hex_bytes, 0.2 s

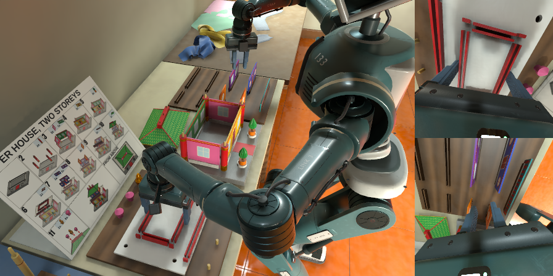R 121 605 1124, 0 100 0, 99 0 13, 30. L -109 716 520, 0 100 0, -95 0 30, 102. Base. Camera 749, 0 65 76, 100 0 0

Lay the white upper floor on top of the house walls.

99E7F983E8007F49EBB988008008008008008002AD800800800
